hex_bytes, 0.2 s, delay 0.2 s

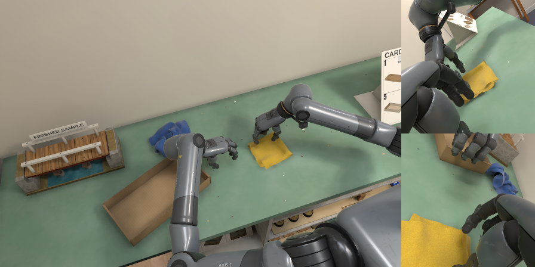R 179 968 753, 0 100 0, -100 0 -3, 29, tips 17 15 124, 26 79 125, 6 44 75, -13 40 67. L 21 933 637, 23 97 12, -86 26 -45, 50, tips 17 -13 124, 27 -80 125, 6 -80 124, -16 -80 121. Camera 1027, -5 77 63, 100 7 0

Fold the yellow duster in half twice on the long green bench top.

8A78048058038019BEDDE800821801800800800800800800800800800800800800800800800798800800800800800800800800800800800800
